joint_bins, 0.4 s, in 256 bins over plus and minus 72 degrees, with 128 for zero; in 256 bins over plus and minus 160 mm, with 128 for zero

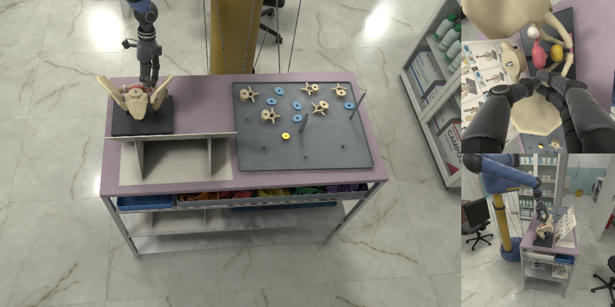R joints 88 133 -111 130 -58 -25 -48, 182 -759 1068, 18 -23 -96, -59 75 -29, 0, tips 0 -7 176, 15 6 177, -15 6 177. Torso joints 947. Base. Camera 1033 -1204 2159, -34 38 -86, 66 75 6

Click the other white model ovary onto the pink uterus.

128 128 127 128 129 127 128 1 128 130 128 128 127 128 128 127 128 128 128 128 128
